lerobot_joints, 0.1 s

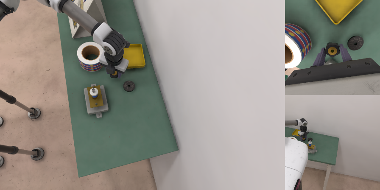R joints -48 107 100 98 75 78 -103, 764 -7 46, 0 0 -100, 82 -57 0, 45. Torso joints 554. Camera 683 -390 805, 22 31 -92, 96 -25 15
{"j1.pos": -47.6, "j2.pos": 106.6, "j3.pos": 99.6, "j4.pos": 98.3, "j5.pos": 74.6, "j6.pos": 78.4, "j7.pos": -102.9, "grip.pos": 41, "t1.pos": 554.4}

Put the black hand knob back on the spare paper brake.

{"j1.pos": -48.1, "j2.pos": 109.3, "j3.pos": 97.1, "j4.pos": 99.2, "j5.pos": 71.9, "j6.pos": 80.1, "j7.pos": -109.3, "grip.pos": 29, "t1.pos": 554.7}
